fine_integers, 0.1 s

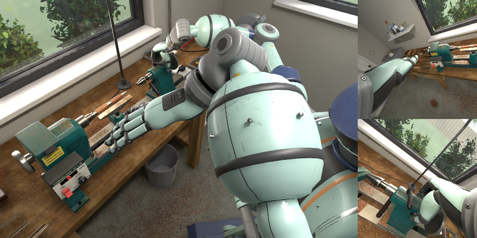R 430 -633 1023, -1 0 -100, 71 -71 0, 41, tips 12 17 124, 20 73 125, 3 73 125, -13 74 121. L 451 -47 1265, 0 0 -100, -100 0 0, 30, tips 55 -104 75, 27 -143 97, 5 -153 102, -18 -145 98. Camera 465 246 1643, -9 -67 -74, -99 11 2
42980,-63343,102295,-29033,-11978,133,4075,1222,1736,12420,2049,7281,12513,310,7341,12511,-1313,7423,12135,45071,-4674,126488,-22217,22184,21,2970,5512,-10352,7469,2662,-14306,9719,459,-15339,10202,-1759,-14473,9782

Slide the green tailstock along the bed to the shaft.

45393,-60811,102354,-29013,-12015,44,2581,2125,6145,10820,2017,4684,11703,400,5852,12059,-1244,6725,11982,45085,-4605,126483,-22222,22195,9,2985,5523,-10346,7471,2655,-14334,9687,480,-15287,10240,-1805,-14440,9858
